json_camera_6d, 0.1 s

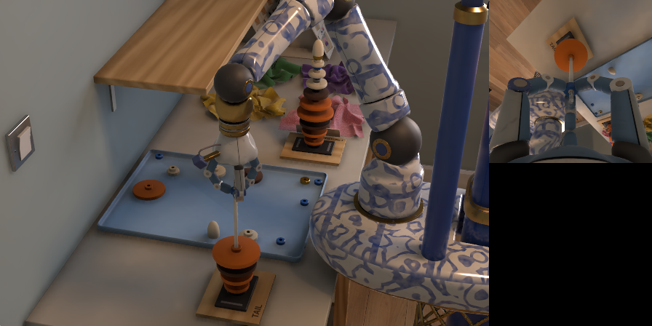R -18 63 1591, 1 85 53, -20 -52 83, 16, tips 0 -16 131, 14 8 132, -14 8 132. Base. Camera 1184, -1 -84 -54
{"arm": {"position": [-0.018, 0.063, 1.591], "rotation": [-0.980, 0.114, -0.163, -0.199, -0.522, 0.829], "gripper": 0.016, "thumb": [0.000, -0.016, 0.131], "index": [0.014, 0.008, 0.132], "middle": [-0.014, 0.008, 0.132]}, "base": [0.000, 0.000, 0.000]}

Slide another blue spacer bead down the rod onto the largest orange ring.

{"arm": {"position": [-0.018, 0.068, 1.595], "rotation": [-0.980, 0.114, -0.164, -0.199, -0.522, 0.830], "gripper": 0.001, "thumb": [0.000, -0.010, 0.128], "index": [0.004, 0.002, 0.126], "middle": [-0.004, 0.003, 0.126]}, "base": [0.000, 0.000, 0.000]}
